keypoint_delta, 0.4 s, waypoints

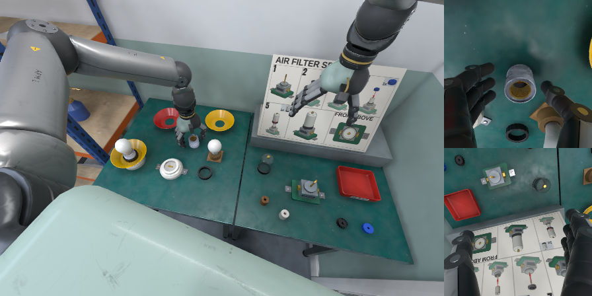R 271 356 359, 0 100 0, -93 0 37, 126, tips 0 -75 145, 23 74 147, 0 74 147, -23 74 147. L -128 630 483, 0 100 0, 95 0 31, 65, tips 0 42 145, 23 -41 147, 0 -41 147, -23 -41 147. Base. Camera 1469, 0 82 57, 100 0 0

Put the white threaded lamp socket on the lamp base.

R500500499499499501499499501 L502498498496500498504500502t500500500i500500500m500500500r500499500 B500500500
